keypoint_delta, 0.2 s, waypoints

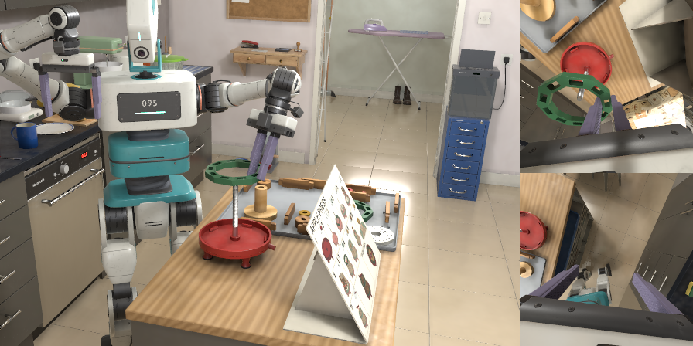R -512 419 1554, 0 100 0, -100 0 7, 128. L 3 540 1422, -27 91 -32, 77 0 -64, 23. Base. Camera 1679, 1 35 94, 100 -2 0

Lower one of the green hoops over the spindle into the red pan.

R500500501 L501543498482500513516500484 B500500500
